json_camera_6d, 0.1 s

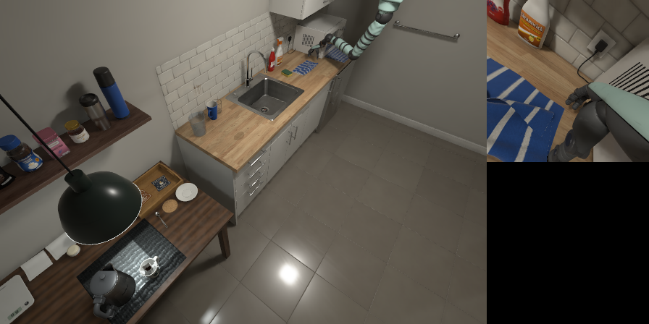R 718 -1084 2438, 2 66 75, -75 -49 45, 84, tips 15 -3 125, 25 96 125, 5 96 125, -15 96 121, -38 95 107. Base. Camera 1397, -1 -64 -77
{"arm": {"position": [0.718, -1.084, 2.438], "rotation": [-0.661, 0.573, -0.483, -0.750, -0.488, 0.447], "gripper": 0.084, "thumb": [0.015, -0.003, 0.125], "index": [0.025, 0.096, 0.125], "middle": [0.005, 0.096, 0.125], "ring": [-0.015, 0.096, 0.121], "little": [-0.038, 0.095, 0.107]}, "base": [0.000, 0.000, 0.000]}

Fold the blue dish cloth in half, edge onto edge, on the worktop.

{"arm": {"position": [0.716, -1.087, 2.440], "rotation": [-0.673, 0.569, -0.473, -0.740, -0.499, 0.451], "gripper": 0.084, "thumb": [0.015, -0.003, 0.125], "index": [0.025, 0.096, 0.125], "middle": [0.005, 0.096, 0.125], "ring": [-0.015, 0.096, 0.121], "little": [-0.038, 0.095, 0.107]}, "base": [0.000, 0.000, 0.000]}
